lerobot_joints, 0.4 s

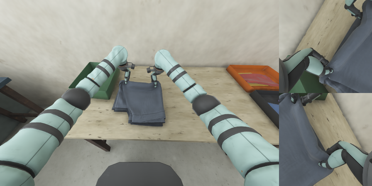R joints 72 20 -28 63 85 -123 64, 603 -101 873, -44 -11 -89, 86 21 -46, 5, tips 13 26 105, 20 43 106, 5 44 106. L joints 78 18 -30 52 81 -116 56, 629 87 882, -42 11 -90, -87 23 44, 2, tips 15 -26 106, 18 -42 105, 2 -40 105. Torso joints 200. Base. Head 0 40. Camera 169 0 1318, 64 0 -77, 0 -100 0
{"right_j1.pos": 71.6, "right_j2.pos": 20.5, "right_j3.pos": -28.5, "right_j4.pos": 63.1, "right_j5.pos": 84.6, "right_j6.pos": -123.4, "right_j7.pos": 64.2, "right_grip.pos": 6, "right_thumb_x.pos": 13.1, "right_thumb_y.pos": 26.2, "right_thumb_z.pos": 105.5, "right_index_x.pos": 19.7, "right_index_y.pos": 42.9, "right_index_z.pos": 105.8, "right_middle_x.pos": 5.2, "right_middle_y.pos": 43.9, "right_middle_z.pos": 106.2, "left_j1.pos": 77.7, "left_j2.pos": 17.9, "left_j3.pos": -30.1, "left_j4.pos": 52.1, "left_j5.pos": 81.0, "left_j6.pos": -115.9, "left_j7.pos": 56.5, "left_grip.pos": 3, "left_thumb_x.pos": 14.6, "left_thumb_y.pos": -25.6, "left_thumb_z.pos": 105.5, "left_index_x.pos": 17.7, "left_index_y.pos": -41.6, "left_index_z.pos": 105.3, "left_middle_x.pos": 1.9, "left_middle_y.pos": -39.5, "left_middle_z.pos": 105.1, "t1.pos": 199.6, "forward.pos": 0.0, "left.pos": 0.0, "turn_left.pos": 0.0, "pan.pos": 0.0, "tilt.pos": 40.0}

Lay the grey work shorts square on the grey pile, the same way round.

{"right_j1.pos": 71.7, "right_j2.pos": 20.2, "right_j3.pos": -28.5, "right_j4.pos": 62.3, "right_j5.pos": 84.3, "right_j6.pos": -123.0, "right_j7.pos": 63.7, "right_grip.pos": 0, "right_thumb_x.pos": 15.2, "right_thumb_y.pos": 52.9, "right_thumb_z.pos": 94.4, "right_index_x.pos": 16.1, "right_index_y.pos": 28.1, "right_index_z.pos": 98.7, "right_middle_x.pos": 4.4, "right_middle_y.pos": 34.4, "right_middle_z.pos": 101.0, "left_j1.pos": 77.6, "left_j2.pos": 17.6, "left_j3.pos": -30.2, "left_j4.pos": 51.5, "left_j5.pos": 80.4, "left_j6.pos": -114.9, "left_j7.pos": 55.8, "left_grip.pos": 0, "left_thumb_x.pos": 15.4, "left_thumb_y.pos": -53.6, "left_thumb_z.pos": 94.4, "left_index_x.pos": 15.8, "left_index_y.pos": -25.7, "left_index_z.pos": 97.4, "left_middle_x.pos": 4.2, "left_middle_y.pos": -32.2, "left_middle_z.pos": 100.8, "t1.pos": 199.6, "forward.pos": 0.1, "left.pos": 0.0, "turn_left.pos": 0.0, "pan.pos": 0.0, "tilt.pos": 39.9}
